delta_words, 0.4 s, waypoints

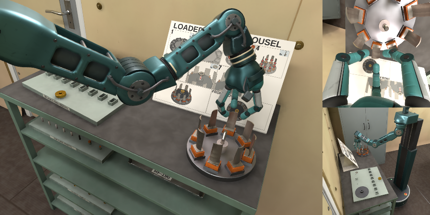R 227 404 544, 4 100 8, -76 -2 65, 38, tips 0 -28 152, 23 13 152, -24 14 152. Base. Camera 523, 2 59 80, 100 -4 0

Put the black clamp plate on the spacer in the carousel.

R left 37 up 30 away 14 tipnear 1 ccw 10 open 8t500497500i504503500m497502500 B500500500
